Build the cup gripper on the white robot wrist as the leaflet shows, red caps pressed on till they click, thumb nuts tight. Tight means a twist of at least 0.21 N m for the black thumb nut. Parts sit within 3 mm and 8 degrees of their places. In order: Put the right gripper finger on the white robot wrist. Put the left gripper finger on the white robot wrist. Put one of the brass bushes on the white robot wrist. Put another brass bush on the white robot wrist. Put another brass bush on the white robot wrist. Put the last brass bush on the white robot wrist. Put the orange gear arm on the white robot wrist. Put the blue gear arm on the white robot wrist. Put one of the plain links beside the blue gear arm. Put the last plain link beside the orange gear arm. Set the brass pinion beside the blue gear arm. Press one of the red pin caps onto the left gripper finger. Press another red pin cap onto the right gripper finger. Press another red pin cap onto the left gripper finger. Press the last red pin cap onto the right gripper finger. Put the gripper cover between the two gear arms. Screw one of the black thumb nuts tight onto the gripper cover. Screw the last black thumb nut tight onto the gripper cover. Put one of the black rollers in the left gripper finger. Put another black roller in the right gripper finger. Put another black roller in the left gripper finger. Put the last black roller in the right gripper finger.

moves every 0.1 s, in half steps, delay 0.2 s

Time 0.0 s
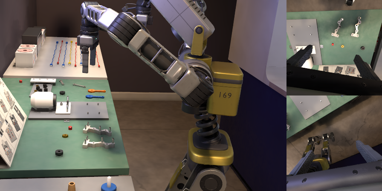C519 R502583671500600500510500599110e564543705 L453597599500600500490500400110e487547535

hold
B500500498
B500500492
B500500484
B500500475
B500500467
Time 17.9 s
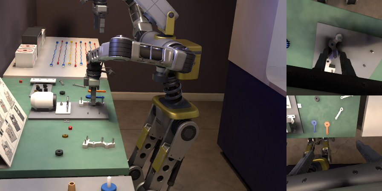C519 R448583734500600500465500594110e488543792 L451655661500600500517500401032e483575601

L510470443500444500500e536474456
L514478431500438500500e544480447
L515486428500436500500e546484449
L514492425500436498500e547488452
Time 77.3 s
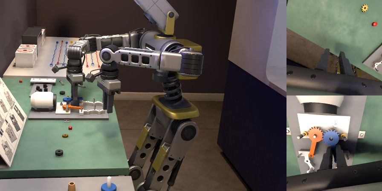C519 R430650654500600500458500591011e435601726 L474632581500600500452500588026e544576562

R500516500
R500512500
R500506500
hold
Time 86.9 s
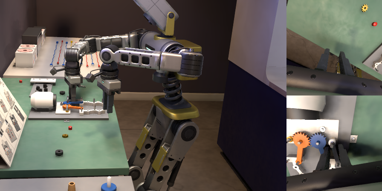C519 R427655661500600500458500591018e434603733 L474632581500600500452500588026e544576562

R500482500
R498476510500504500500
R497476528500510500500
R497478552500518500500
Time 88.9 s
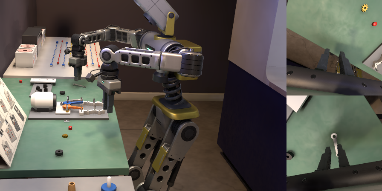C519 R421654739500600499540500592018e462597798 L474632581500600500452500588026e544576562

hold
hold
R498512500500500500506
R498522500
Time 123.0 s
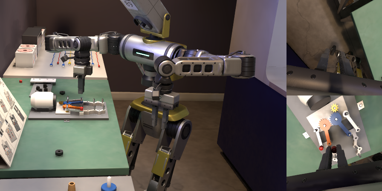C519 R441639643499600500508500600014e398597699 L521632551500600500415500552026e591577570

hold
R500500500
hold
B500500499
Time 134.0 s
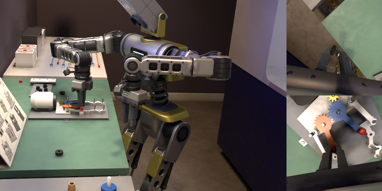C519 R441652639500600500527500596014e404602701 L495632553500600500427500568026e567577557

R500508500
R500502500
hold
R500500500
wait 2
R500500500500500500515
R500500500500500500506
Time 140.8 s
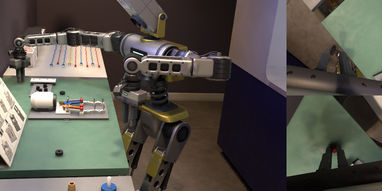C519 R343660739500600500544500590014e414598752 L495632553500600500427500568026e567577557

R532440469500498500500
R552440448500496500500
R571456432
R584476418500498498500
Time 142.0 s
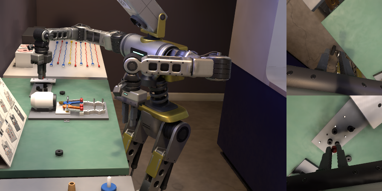C519 R384642700499600501539500592014e420594762 L495632553500600500427500568026e567577557

R589500412500496498500
R589502412
R589502412498496500500
R589502414498496500500
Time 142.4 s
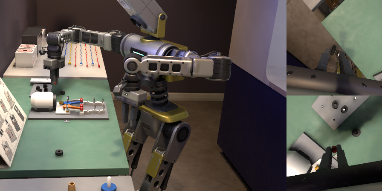C519 R404642680500600500537500593014e413595751 L495632553500600500427500568026e567577557

R584502418e468500399
R577504424500498498500e478500398 Le502500500
R559508442
R542516459498498500500
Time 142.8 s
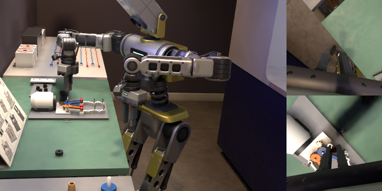C519 R424643661500600500535500594014e404596730 L495632553500600500427500568026e567578557

R522514480
hold
hold
hold
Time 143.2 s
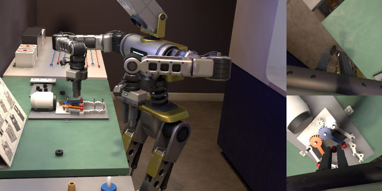C519 R434645652500600500534500594014e403598716 L495632553500600500427500568026e567577557

B499500499
B495500489
B489500474
B484501463
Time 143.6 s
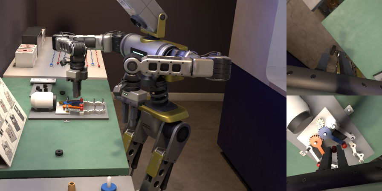C519 R434645652500600500534500594014e403598717 L495632553500600500427500568026e567577557

L500498502 B484501464
B490500477
hold
hold
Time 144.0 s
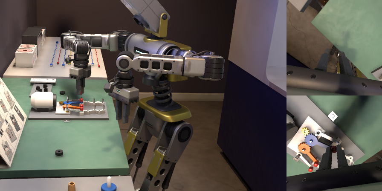C519 R436645664500600500542500591014e412598731 L488632560500600500434500575026e560577557

L500502498
hold
hold
hold
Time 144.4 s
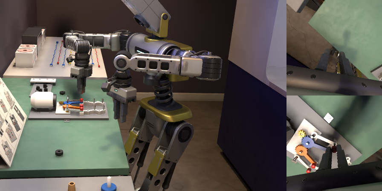C519 R437645665500600500544500590014e413598733 L487632561500600500434500576026e559577557

R500512500
R502522500
R502516500
hold
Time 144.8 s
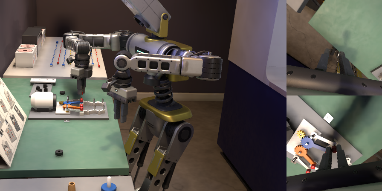C519 R437647665500600500544500590014e413599733 L487632561500600500434500576026e559577557

hold
R500504500
R500508500
R500512500
R500514500
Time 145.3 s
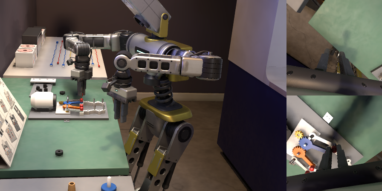C519 R437649665500600500544500590014e413600733 L487632561500600500434500576026e559577557

R500516500
R500516500
R500514500
R500514500
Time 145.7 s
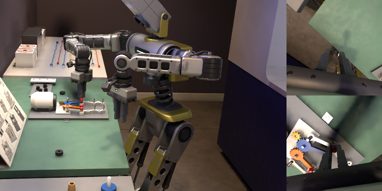C519 R437652665500600500543500590014e413601734 L487632561500600500434500576026e559577557

R500516500
R500514500
R500508500
R500502500
hold
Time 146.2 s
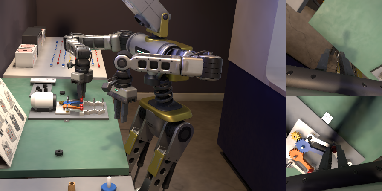C519 R437652665500600500543500590014e413601734 L487632561500600500434500576026e559577557

hold
R500502500500500500540
R500502500500500500540
R500500500500500500540
R500500500500500500517
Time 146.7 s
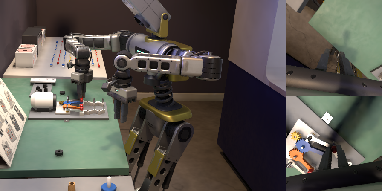C519 R437652665500600500543500590028e413601734 L487632561500600500434500576026e559577557

hold
hold
R500498500
R500488500
R497476504
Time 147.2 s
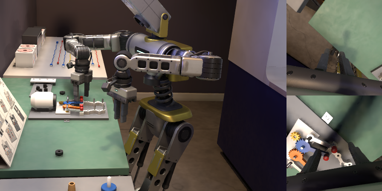C519 R437652665500600500543500590072e413602734 L487632561500600500434500576026e559577557

R489472518500496500500
R475474538500490500500
R456482565500484500500
R442490585500480500500
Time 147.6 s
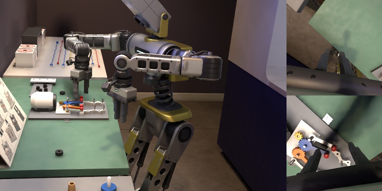C519 R436648667500600500542500591072e413599736 L487632561500600500434500576026e559577557

R436496596500478500500
R433498602502476500500
R430498603502476500500
R430500603500476500500
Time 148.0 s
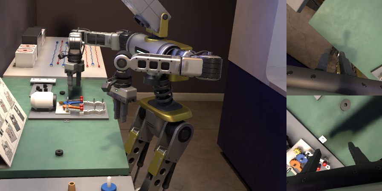C519 R424645685500600499529501596072e420597757 L487632561500600500434500576026e559577557

R430500603500476500500
R430500603502476500500
R430502603502476500500
R431502601502476500500
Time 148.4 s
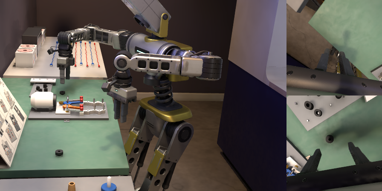C519 R408645708500600499511501599072e434594775 L487632561500600500434500576026e559577557

R435508598500476502500
R442516587500478502500
R456528563502484500500
R473534538502490500500
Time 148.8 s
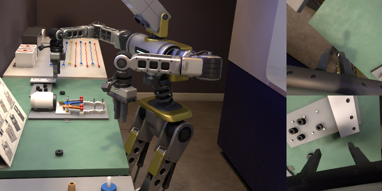C519 R393646730500600499493501600072e443592783 L487632561500600500434500576026e559577557

R487524516
R497508504
hold
hold
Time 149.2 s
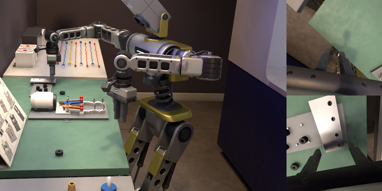C519 R386652740500600500485500599072e444592783 L487632561500600500434500576026e559577557

R500512498
R501526496
R500526498500498500500
R500520500
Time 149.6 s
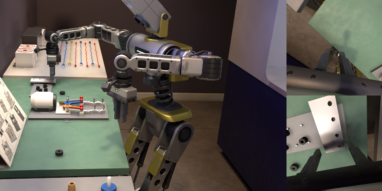C519 R386653740500600500485500599072e444592783 L487632561500600500434500576026e559577557

R500512500
R500504500
hold
hold
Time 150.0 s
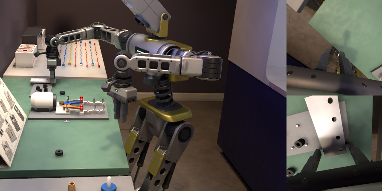C519 R386657740500600500484500599072e443592783 L487632561500600500434500576026e559577557

R500500500500500500474
hold
hold
hold
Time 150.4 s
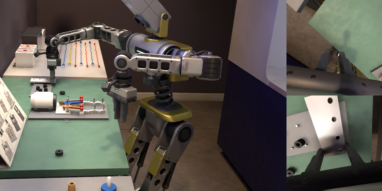C519 R386657740500600500484500599057e443592783 L487632561500600500434500576026e559577557

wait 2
R500492500
R500482500
R500468500500504500500
R500458500500512500500
R501442492500520500500
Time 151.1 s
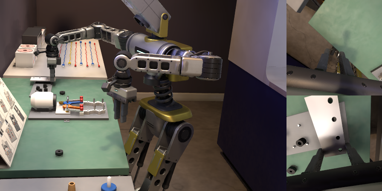C519 R386655740500600500484500599057e443592783 L487632561500600500434500576026e559577557

R505424483500526500500
R513420460500532500500
R523432429500536500500
R529452408500538500500
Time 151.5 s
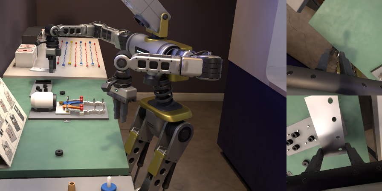C519 R387640737500600500502500600057e443592783 L487632561500600500434500576026e559577557

R535474397500540500500e453498459 Le500502500
R536488391500540500500
R536494391500538500500
R538502391498538498500
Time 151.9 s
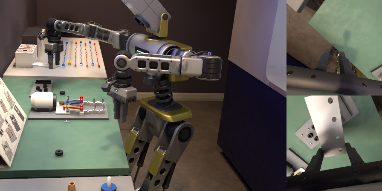C519 R394631716499600501531500595057e435592776 L487632561500600500435500576026e559577557

R536502391498540500500
R536500389498540500500
R536500389498540500500
R536500391500540500500e460494407
